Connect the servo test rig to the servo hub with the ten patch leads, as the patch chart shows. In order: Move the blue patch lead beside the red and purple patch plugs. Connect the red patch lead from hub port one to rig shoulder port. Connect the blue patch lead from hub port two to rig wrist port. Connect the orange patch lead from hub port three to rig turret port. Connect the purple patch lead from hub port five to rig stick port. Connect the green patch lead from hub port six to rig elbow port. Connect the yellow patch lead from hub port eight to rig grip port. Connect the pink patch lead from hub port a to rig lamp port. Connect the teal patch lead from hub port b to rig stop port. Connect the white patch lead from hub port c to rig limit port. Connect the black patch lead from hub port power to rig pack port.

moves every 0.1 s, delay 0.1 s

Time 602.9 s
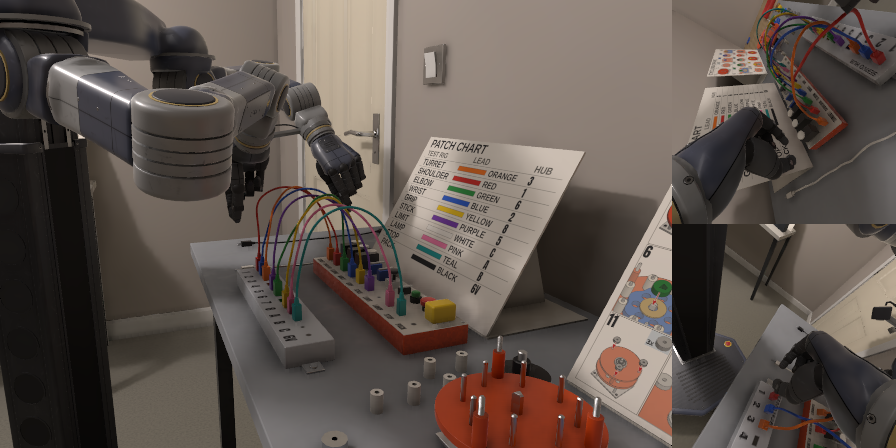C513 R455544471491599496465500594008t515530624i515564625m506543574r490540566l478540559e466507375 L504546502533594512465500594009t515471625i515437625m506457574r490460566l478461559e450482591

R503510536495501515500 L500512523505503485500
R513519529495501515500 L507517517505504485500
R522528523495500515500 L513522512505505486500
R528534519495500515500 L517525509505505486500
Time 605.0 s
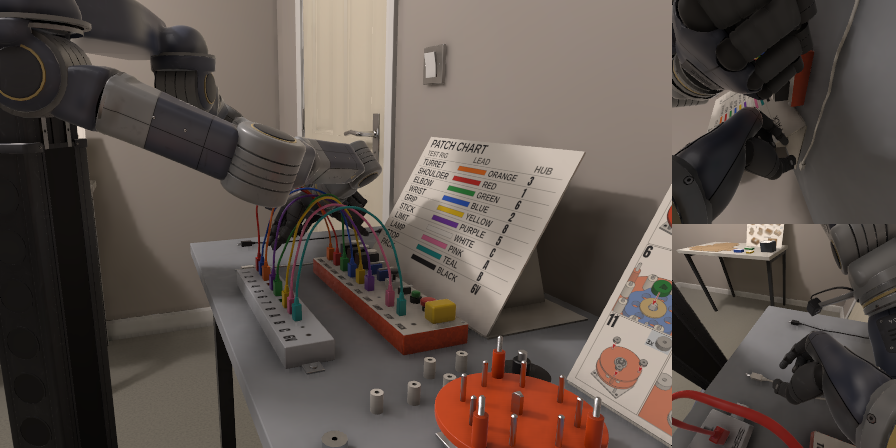C513 R470565496445581479465500593008t515530624i515564625m506543574r490540566l478540559e476517415 L515563516572567517478500597009t515471625i515437625m506457574r490460566l478461559e427510593

hold
R494503498500500501500
R489506496499499502500
R484511493499498502500
R480514492499498502500
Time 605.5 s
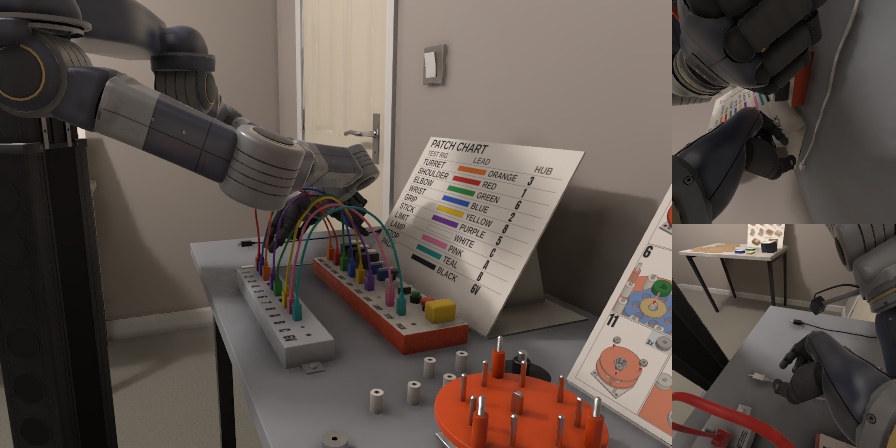C513 R468566496444580478464500593008t515530624i515564625m506543574r490540566l478540559e476518414 L515563516572567517478500597009t515471625i515437625m506457574r490460566l478461559e427510593

R482515493499499502500
R487514494500499502500t500503500i500496500e497507497
R491511496500499501500t500504500i500495500
R495507498i500495500
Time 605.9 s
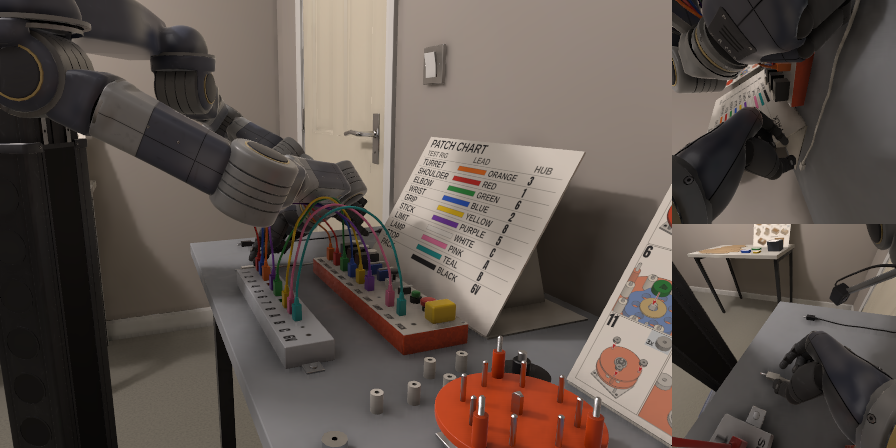C513 R460572493442578476462500592007t515531624i515563625m506543574r490540566l478540559e474523412 L514563516572567517478500597009t515471625i515437625m506457574r490460566l478461559e427510593

R498504499t500503500i500495500
Rt500503500i500495500
Rt500503500i500498500
R498499499i501496498
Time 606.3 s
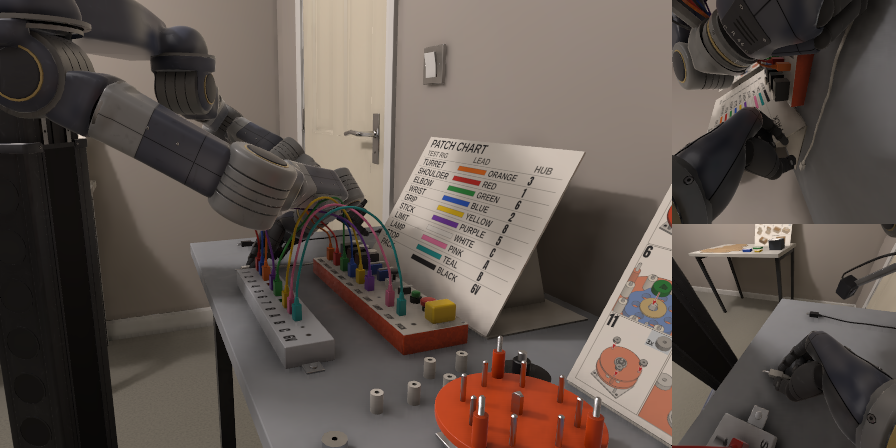C513 R460575492442578476461500592001t515534624i516558626m506543574r490540566l478540559e473524412 L515563516572567517478500597009t515471625i515437625m506457574r490460566l478461559e427510593

R494494500t501507497i502490496m500500498r500500498l501500498
R487489502500501500500t502513495i503486494m500500497r500500497
R473487505500503500500t502514495i502487495m500500497r500500497l501500497
R460488509500504500500m500500497r500500497e497503491
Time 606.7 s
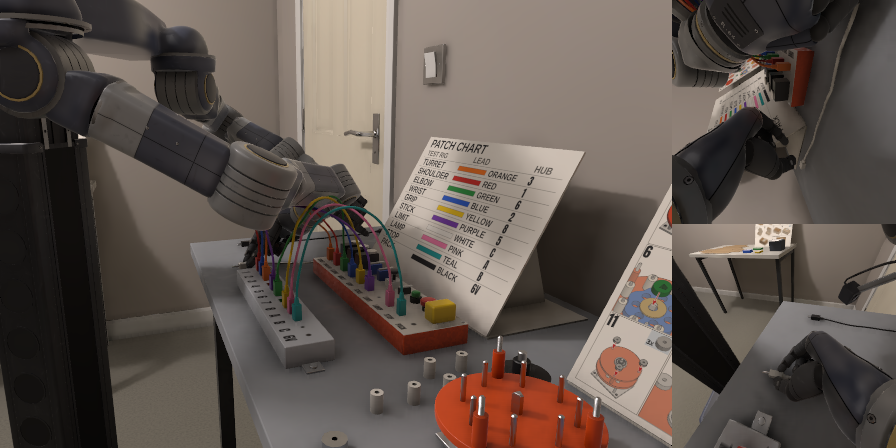C513 R457572493442578476462500592000t515535624i517556625m506543572r490540564l479540558e473524411 L515563516572567517478500597009t515471625i515437625m506457574r490460566l478461559e427510593

R454492510500503500500m500500497r500500497l500500498e497503494
R457496509501503500500m500500497r500500497l500500498e497505497
R471498506501503500500
R485499503m500500497r500501497l500501498
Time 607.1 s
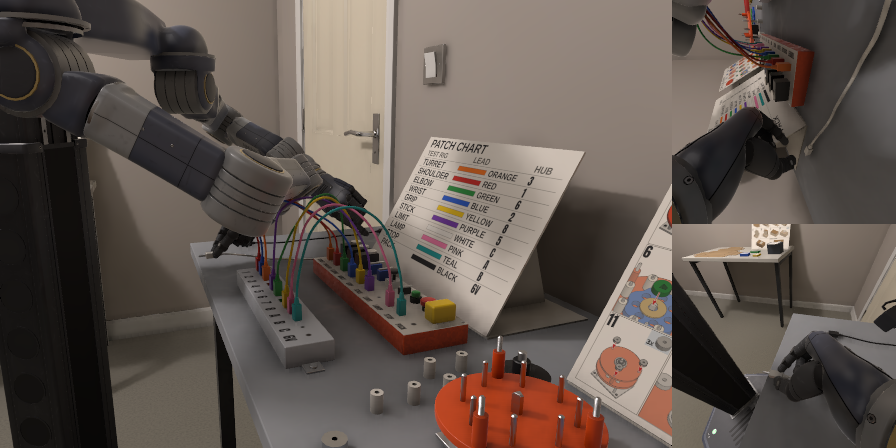C513 R439569497441578479466500594000t515535624i516556625m506544569r490540560l479540555e472525408 L514563516572567517478500597009t515471625i515437625m506457574r490460566l478461559e427510593

hold
R497500499i502488496m500500497r500501498l500501498
R499499499
Rm500501498r500501498l500501498
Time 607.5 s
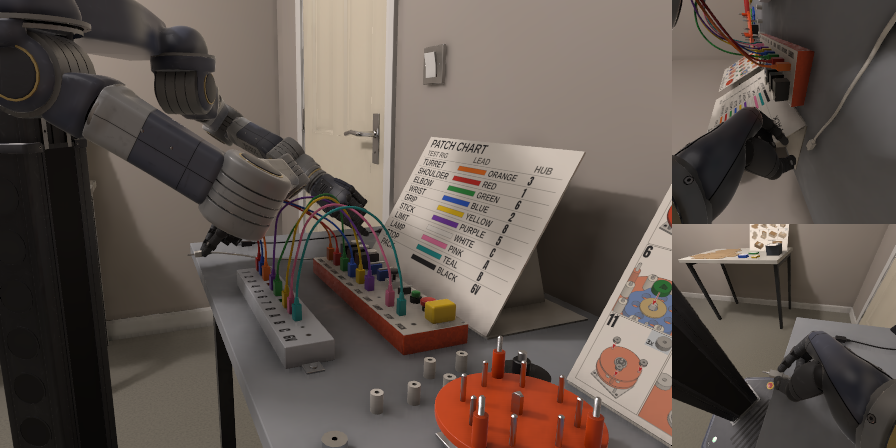C513 R435569498441578480468500595000t515535624i516556625m506544566r490541558l478541553e471526408 L515563516572567517478500597009t515471625i515437625m506457574r490460566l478461559e427510593

hold
hold
L500508499500501496500
L501518498501502493500
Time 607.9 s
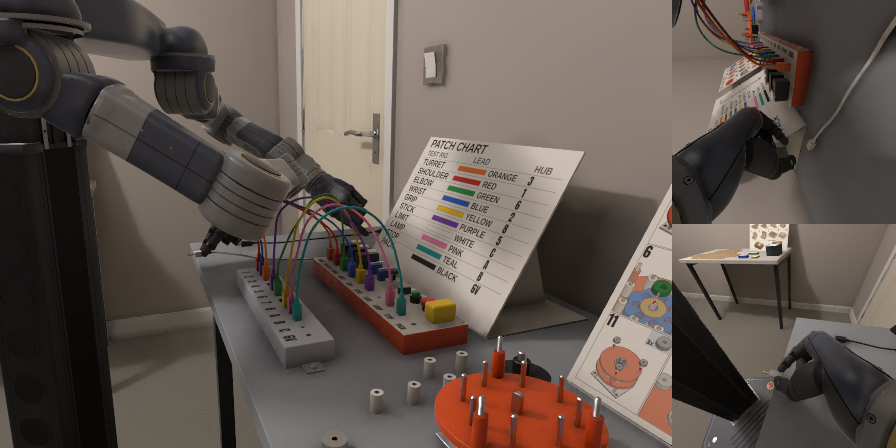C513 R435568498441578480468500595000t515535624i516556625m506545564r490542556l478542551e471526408 L515563516572567517478500597009t515471625i515437625m506457574r490460566l478461559e427510593

L501523498502503492500
L501523499502503493500t500495500i500504500
L500517499501501496500t500494500
L500510499i501505500
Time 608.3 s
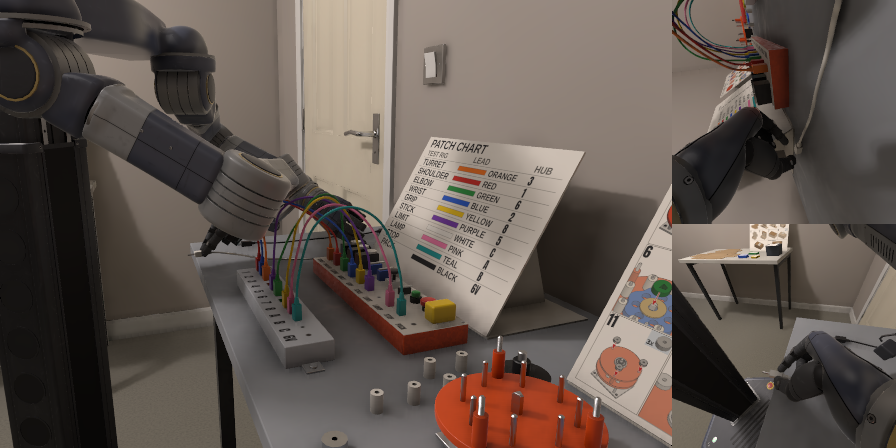C513 R435568498441578480468500595000t515535624i516556625m506545564r490542556l478542551e471526408 L516572516580558515481500598008t515470625i515437625m506457574r490460566l478461559e420522589

L499504499t500495500i501505500
Lt500495500i501505500
Lt500497499i500503499
Lt501492497i501507497m500500498r500500498l501500499
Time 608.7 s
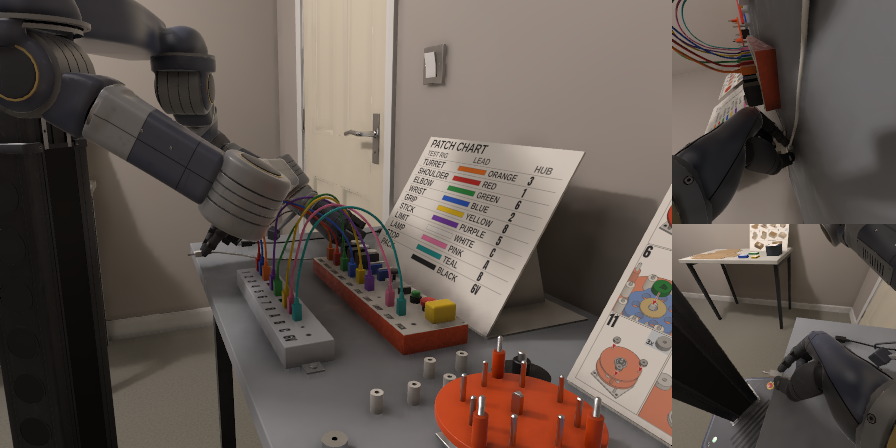C513 R435568498441578480468500595000t515535624i516556625m506545564r490542556l478542551e471526408 L516575516580557515481500598001t515465625i516442626m506457574r490460566l478461559e418525587

Lt502487495i502513495m500500497r500500497l501499497
Lt501486495i502514495m500500497
Lt501486495m500500497r500500497l501500497
Lm500500497r500500497l501500498
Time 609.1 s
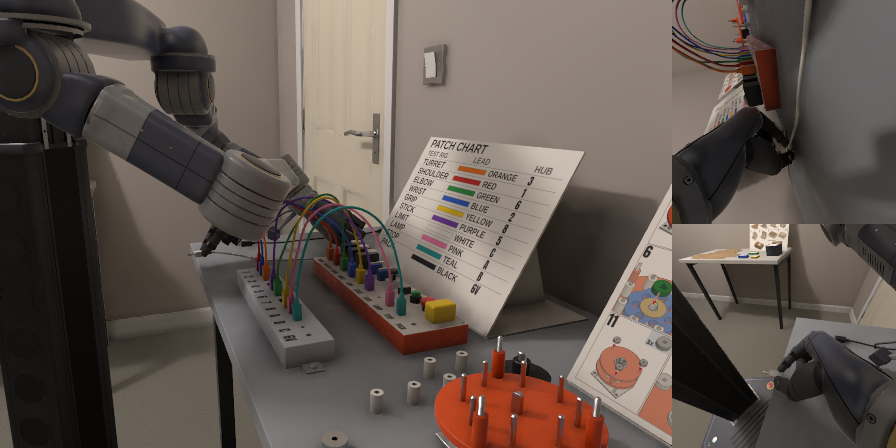C513 R435568498441578480468500595000t515535624i516556625m506545564r490542556l478542551e471526408 L516575516580558515481500598000t515463624i516443625m506456572r490460563l479460557e419525587

Lt502486495m500500497l500500498
Lm500500497r500500497l500500498
Le497504497
Lm500500497r500499497l500499498
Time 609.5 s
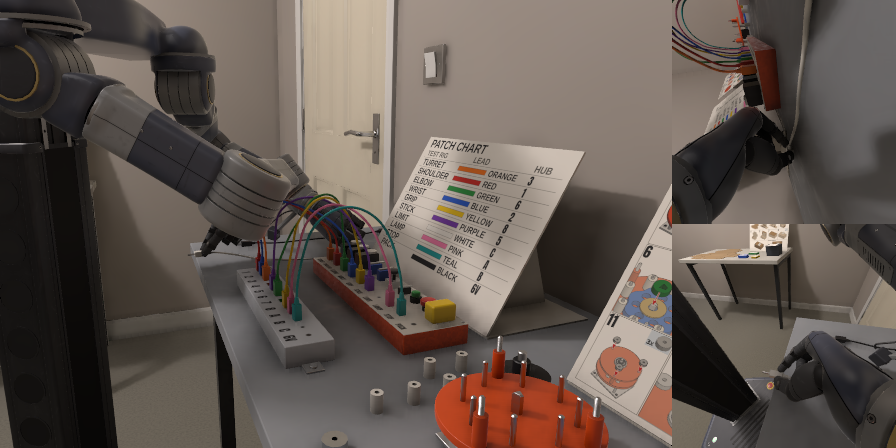C513 R435568498441578480468500595000t515535624i516556625m506545564r490542556l478542551e471526408 L516575516580558515481500598000t515463624i516442625m506456568r490460560l479460554e419525587

R499499499 L499498500e497503498
R499496499 L499496500m500500497r500499498l500499498
R499489500500500499500 L498489499500500501500
R500483500501500497500 L496483498499500503500
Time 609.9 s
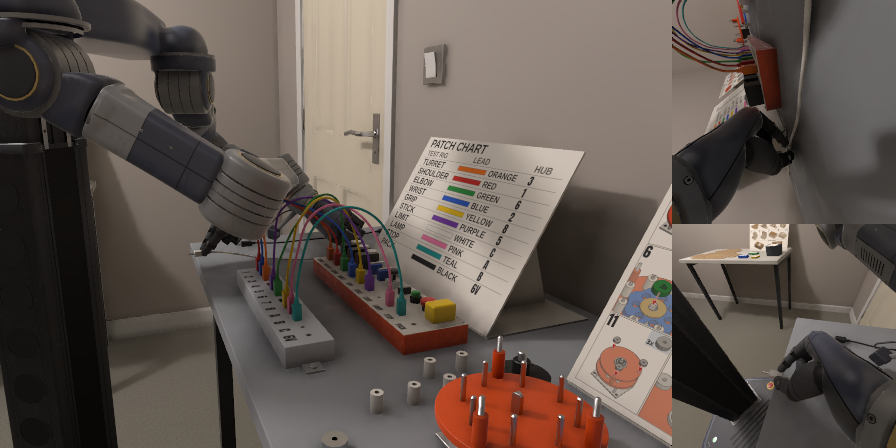C513 R435568498441578480468500595000t515535624i516556625m506545564r490542556l478542551e472526407 L516574516580557515481500598000t515463624i516442625m506456565r490459557l478459552e417526586

R501476500502500493500 L496475497498500506500m500499498r500499499l500499499
R503470500504500490500e510478496 L496468497497499510500
R505468499505499487500e511473495 L496463496496498513500
R507468499505499485500e510472496 L497462495495497516500
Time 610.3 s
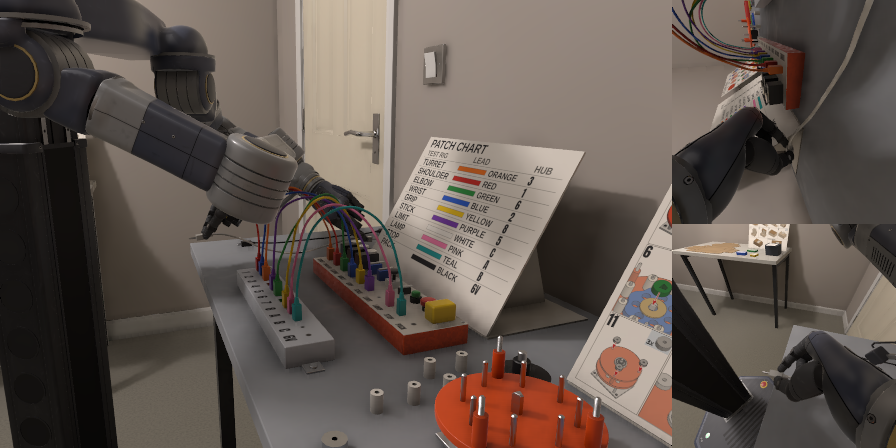C513 R436558499448584483468500595000t515535624i516556625m506545564r490542556l478542551e475519406 L514564515574565514481501598000t515463624i516442625m506455563r490458556l478458551e424514592

R509468500506499484500e509471496 L498462494496496517500e536429504
R509470500506499483500 L499463494496496518500e529427496
R508472499506499484500t503513496m500500499r499501500 L499465495495496517500e520433488
R508473500506499485500 L501467496496495516500e510460492
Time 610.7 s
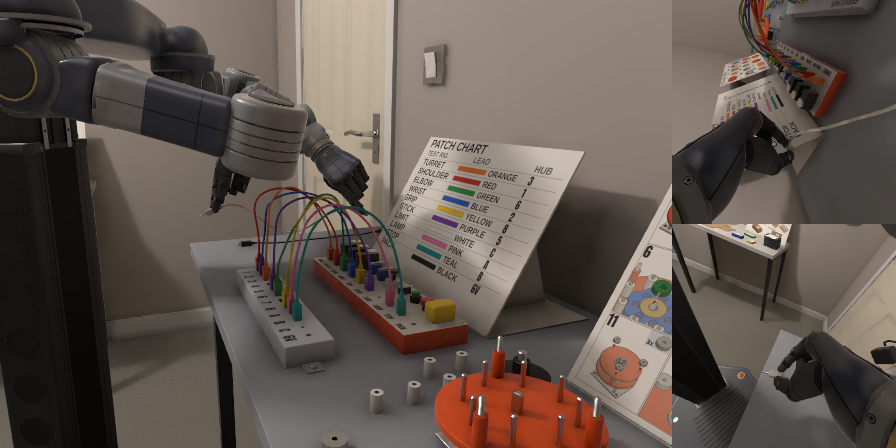C513 R441545499471595490466500594000t515535624i516556625m506545564r490542556l478542551e479506405 L513549513554583512475502597000t515463624i516442625m506455563r490458556l478458551e439483594

R508474499505500485500 L501467495496495516500e507493497
R509473499505500484500 L499466494495496517500e508504499
R511476493506499484500 L499470491495497517500
R511481483505499486500 L502475485495497516500e523501493
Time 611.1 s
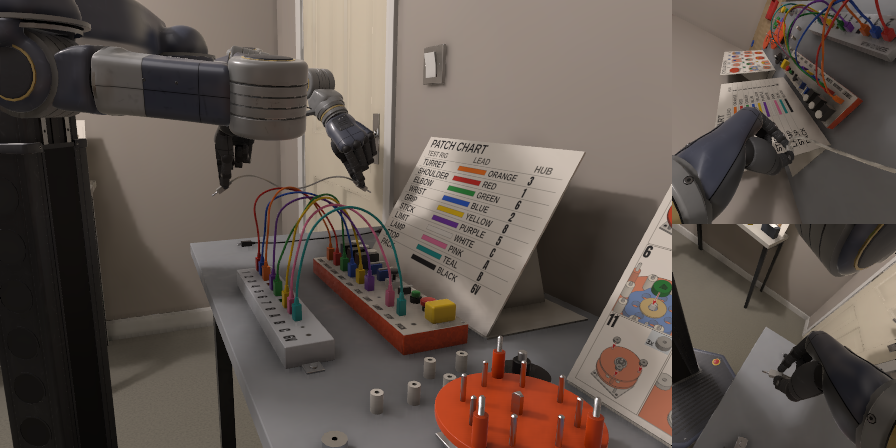C513 R447533499494600498466500594000t516535624i516556625m506545563r490543556l478542551e480495403 L513534511531594510468501595000t515463624i516442625m506455563r490458556l478458551e443473592

R513488471504500488500 L504484478496498513500e530509491
R514494460504500490500 L505492472497499511500
R515499453503499492500 L505498468497499509500e535508484
R515502449502499493500 L506501466497499508500e536515482
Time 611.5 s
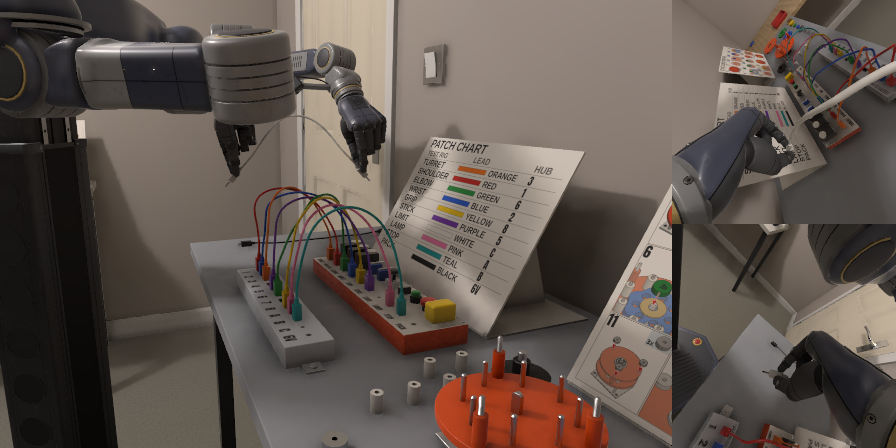C513 R454527488514599505465500594000t516535624i516556625m506545563r490543556l478542551e476492388 L514527502511599504466500594000t515463624i516442625m506455563r490458556l478458551e455475587

R515503447502500494500 L506502466497500508500e534514481
R515503447502500494500 L506502466497500507500e532505477
R515503447502500493500 L506502465497500507500e529503477
R515503447502500493500 L506502466497500507500e527504476
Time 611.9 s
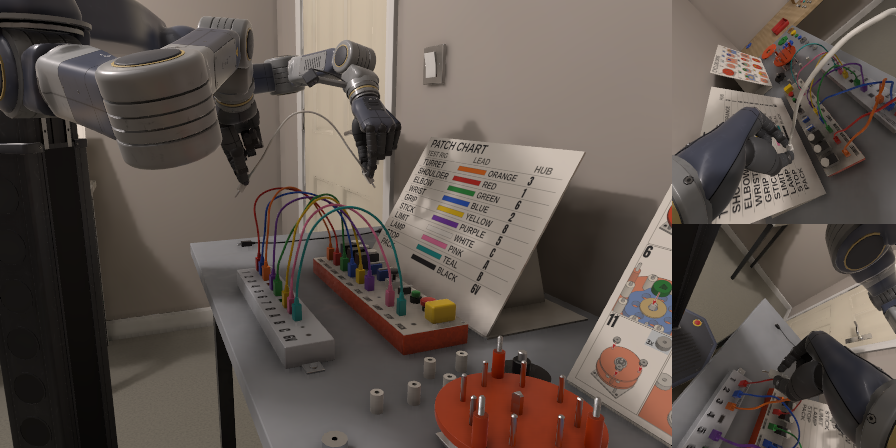C513 R461528465524597509465500594000t516535624i516556625m506545563r490543556l478542551e458500364 L517528487498600499465500594000t515463624i516442625m506455563r490458556l478458551e470479579

R516503448502500494500 L506502466497500508500e526505474
R516503448502500494500 L506502466497500508500e525506472
R516503448502500493500 L507503466497500507500e523509472
R516503448502499493500 L507503466497500507500e521508471
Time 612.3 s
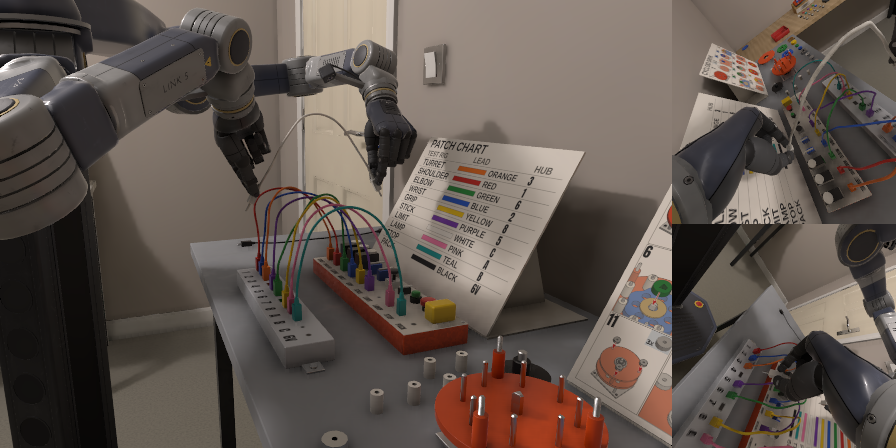C513 R469529442534593513465499594000t516535624i516556625m506545563r490543556l478542551e432512350 L519529472486599495465499594000t515463624i516442625m506455563r490458556l478458551e482481567

R517503447502499494500 L506502467497500508500e519507470
R517503447502500494500 L506502467496500508500
R516503450501500493500e473511503 L506504468496499507500
R515504454502500493500e479508504 L505507469497499507500
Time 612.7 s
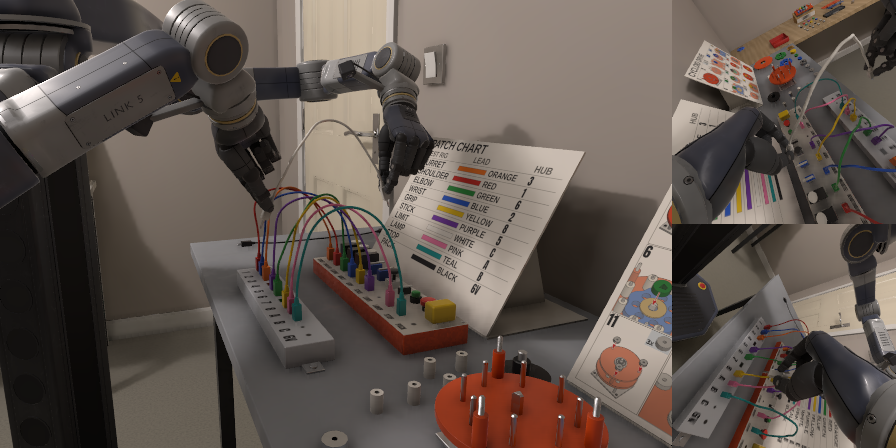C513 R477531419544588517465499594000t516535624i516556625m506545563r490543556l478542551e412521349 L522530456473596491466500594000t515463624i516442625m506455563r490458556l478458551e491485554

R514507462502500493500e485510505 L502514472497500509500
R512510470502500493500e490512506 L499522476496500510500t502487496i503515495r499499500
R511512480502500493500 L496529481495500510500
R509514488502500492500 L494535484495500510500
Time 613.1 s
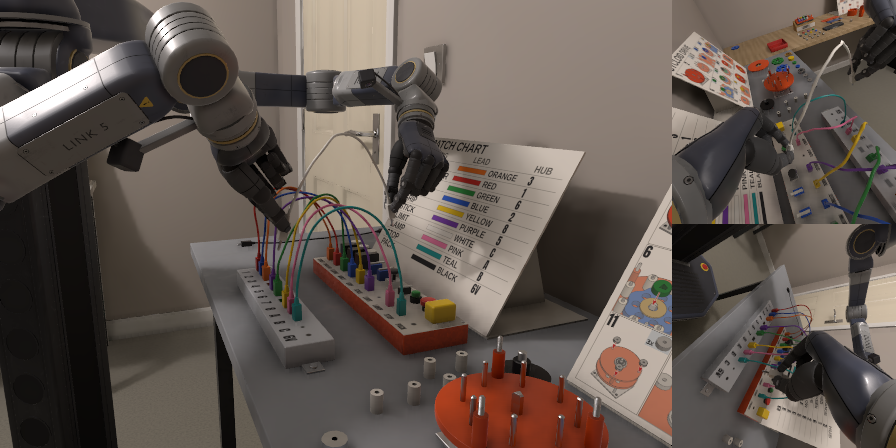C513 R484533401554582521464500593000t516535624i516556625m506545563r490543556l478542551e404525351 L523537443460591486465499594000t515463624i516442626m506455563r490458556l478458551e495492542

R508516493502500491500 L493536488496500509500
R507516494503501492500 L494534491497499507500e499523487
R507514494503501493500 L495528495498499504500
R506513494502500493500 L497521498499500502500
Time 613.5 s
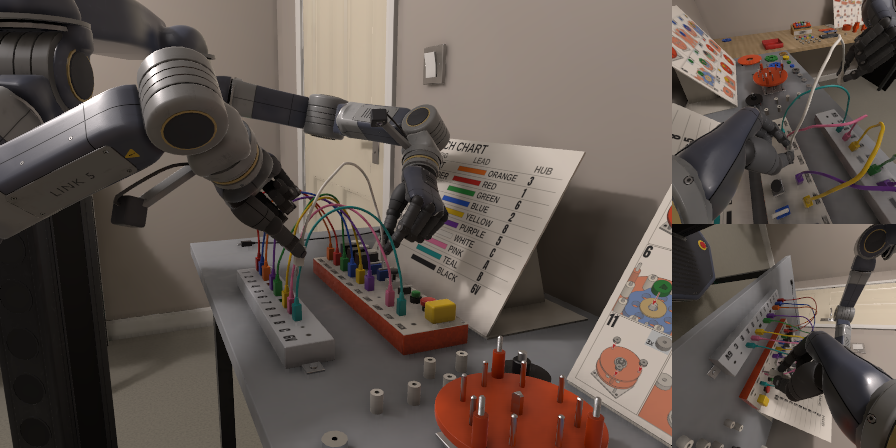C513 R488540396563574524465500594000t516535624i516556625m506545563r490543556l478542551e400533357 L520552437448583481465500594000t515464624i517443626m506455563r489457556l478458551e495505535

R504510496501500494500 L498514500
R503506498501500496500 L499509500
Rt501513495 L499504501
R500500501 L499501501t503486495i501514494
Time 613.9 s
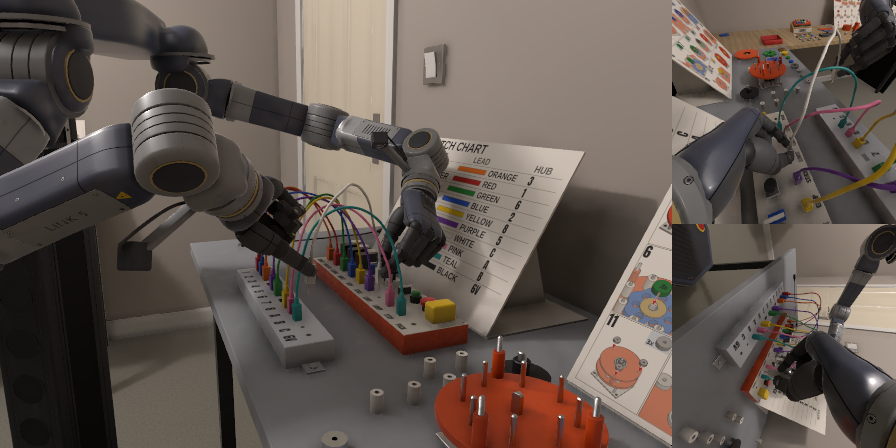C513 R491545394569567526465500594000t516535624i516556625m506545563r490543556l478542551e399538361 L519559436446582480465500594000t515464624i517443626m506455563r489457556l478458551e494510533

hold
hold
hold
hold
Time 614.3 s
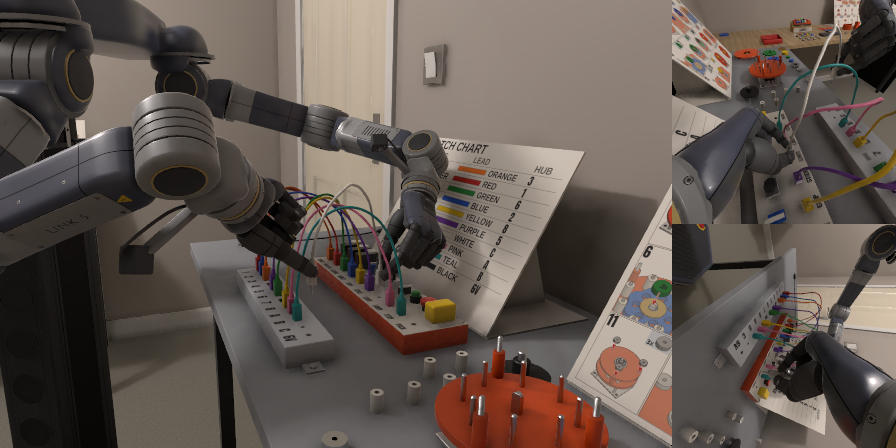C513 R491545394570567526465500594000t515536623i516556625m506545563r490543556l478542551e399538361 L519560436446582480465500594000t516464624i516443625m506455563r489457556l478458551e494510533

hold
R499499502 L499499502
L499499503
hold
hold
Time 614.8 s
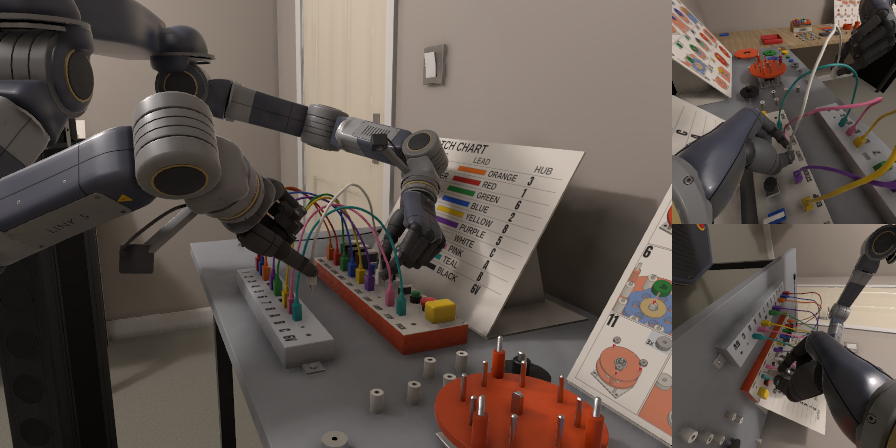C513 R491545394570567526465500594000t515536623i516556625m506545563r490543556l478542551e399538361 L519560436446582480465500594000t516464624i516443625m506455563r489457556l478458551e494510534

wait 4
L499501500
L499503499
L499504500
L499504501
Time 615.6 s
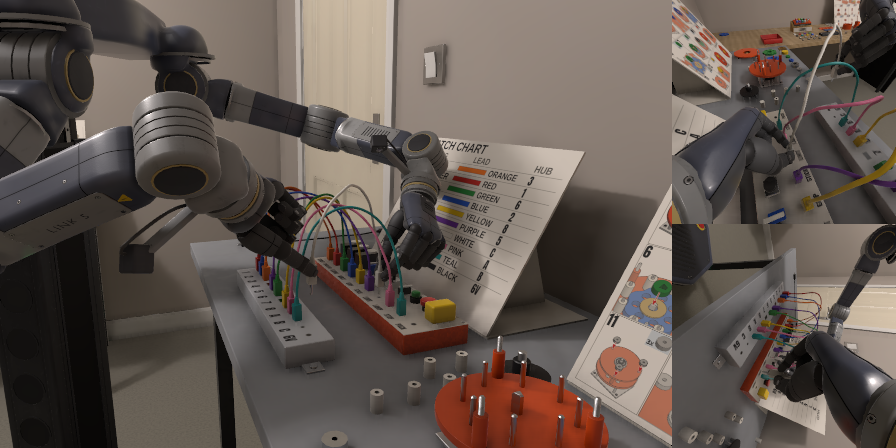C513 R491545394570567526465500594000t515536623i516556625m506545563r490543556l478542551e399538361 L519561436446582480465500594000t516464624i516443625m506455563r489457556l478458551e494510533

L499505501
L499505501
L499503501
hold
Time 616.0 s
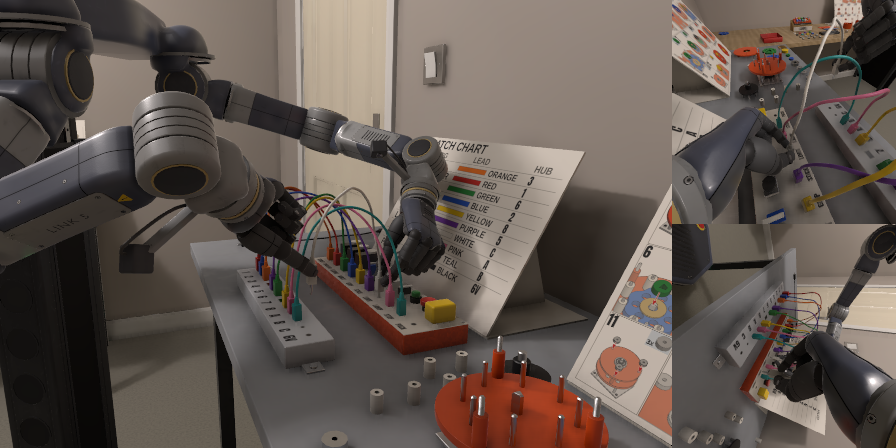C513 R491545394570567526465500594000t515536623i516556625m506545563r490543556l478542551e399538361 L519563436446582480465500594000t517464624i516443625m506455563r489457556l478458551e494512533

hold
L499502502t501479491i504520491m500500501l501500501
L499504502t501473488i505525487
L498505502i505526487
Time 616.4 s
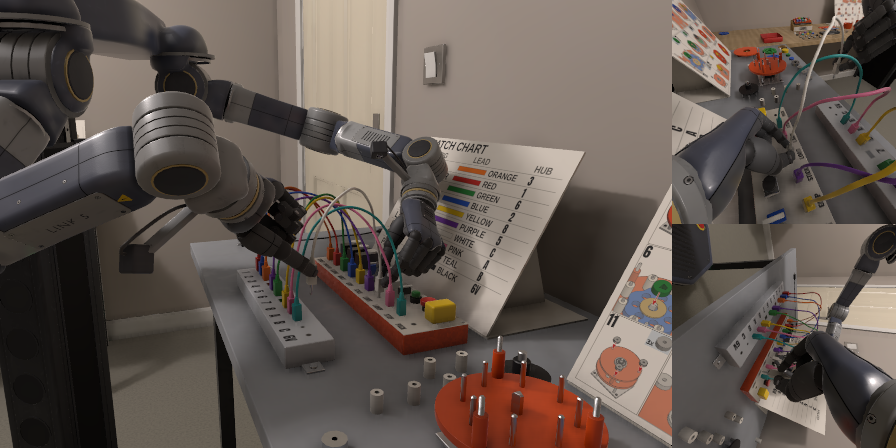C513 R491545394570567526465500594000t515536623i516556625m506545563r490543556l478542551e399538361 L519563436446582480465500594000t517463624i516443625m506455563r489457556l478458551e494512533

L498507502
L498508502m500500499
L498509502
L498512502
